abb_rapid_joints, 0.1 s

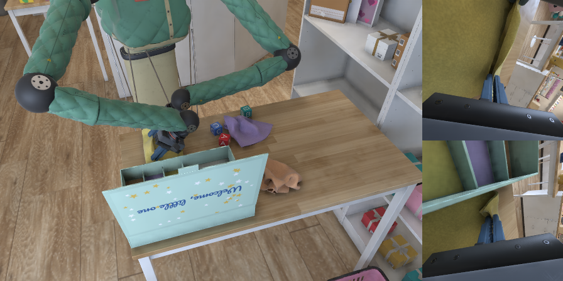R joints 76 30 -119 110 -110 106 98, 557 -196 27, -11 -69 -71, -11 -70 70, 4. L joints 47 29 -94 119 52 -42 81, 419 -167 27, -11 -70 -71, -11 -70 70, 4. Torso joints 835. Base. Camera 1492 -336 962, -67 28 -68, 42 91 -4
T_ROB_R: MoveAbsJ [76.3,29.7,-119.3,109.6,-109.9,105.9,98.4], vmax, fine, tool0;
T_ROB_R: g_MoveTo 4.2;
T_ROB_L: MoveAbsJ [47.4,29.5,-94.5,119.1,51.6,-42.5,80.5], vmax, fine, tool0;
T_ROB_L: g_MoveTo 4.2;
Set_torso [834.8];
Set_base [0.0,0.0,0.0];

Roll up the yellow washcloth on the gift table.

T_ROB_R: MoveAbsJ [76.2,29.6,-119.4,109.4,-109.9,105.9,98.4], vmax, fine, tool0;
T_ROB_R: g_MoveTo 0.0;
T_ROB_L: MoveAbsJ [47.3,29.7,-94.4,119.2,51.2,-42.2,80.4], vmax, fine, tool0;
T_ROB_L: g_MoveTo 0.0;
